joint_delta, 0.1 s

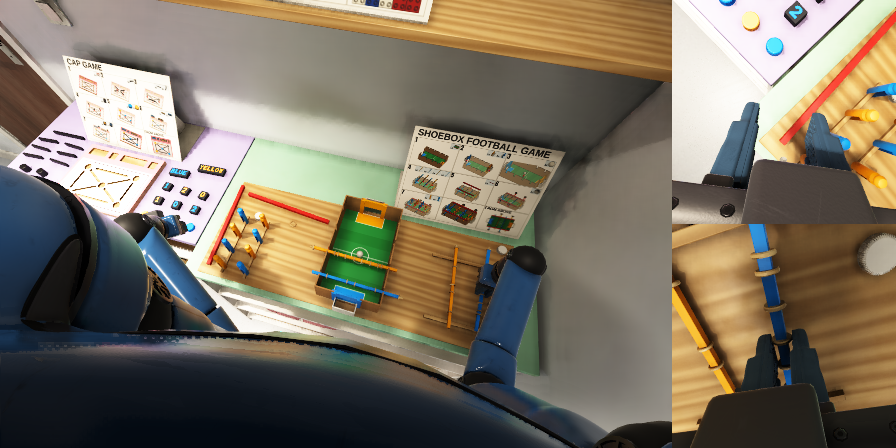R joints 16 4 87 0 -91 -11, 448 -321 54, 0 0 -100, -9 -100 0, 15. L joints 58 -7 119 11 -84 -20, 328 537 196, 40 30 -87, 60 -80 0, 40. Torso joints 802. Base. Camera 93 17 909, 46 13 -88, 28 -96 0

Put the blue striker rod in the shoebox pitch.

R426496544502458690485 B500500500
